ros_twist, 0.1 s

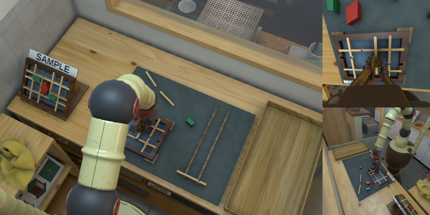R 468 226 56, -3 12 -99, 17 -98 -12, 7. Camera 77 -187 1352, 35 28 -89, 59 -81 -2

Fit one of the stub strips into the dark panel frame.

twist: {linear: {x: -0.008, y: 0.006, z: -0.013}, angular: {x: -0.26, y: -0.06, z: 0.00}}
gripper: {position: 0.000}
